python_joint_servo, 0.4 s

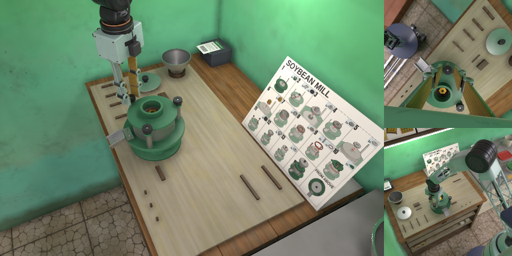R joints -29 34 115 0 30 -95, 624 331 191, 0 0 -100, 83 56 0, 40. Torso joints 230. Base. Camera 463 -462 835, 31 62 -72, 90 -44 0
arm.servo_j([-0.509, 0.595, 2.013, 0.000, 0.532, -1.663])
arm.gripper.move(0.040)
torso.move(0.230)
base.move(0.000, 0.000, 0.000)

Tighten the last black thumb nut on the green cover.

arm.servo_j([-0.509, 0.596, 2.013, 0.000, 0.533, -1.751])
arm.gripper.move(0.015)
